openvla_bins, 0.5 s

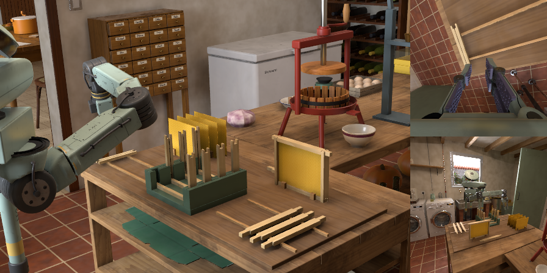R -330 -11 2054, 8 84 54, 36 48 -80, 29. Base. Camera 1583, -5 -95 -31

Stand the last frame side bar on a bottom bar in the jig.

100 148 181 118 105 50 62 128 128 128
